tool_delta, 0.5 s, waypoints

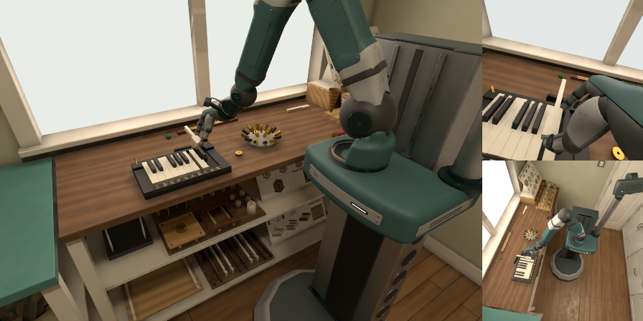R -138 441 836, -46 87 -18, -33 2 94, 32, tips 15 14 124, 15 77 125, 6 45 62. Base. Camera 574, 0 54 84, 100 0 0

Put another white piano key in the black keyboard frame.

R500500500500500500486t500513498i501488498m500500500 B473499528
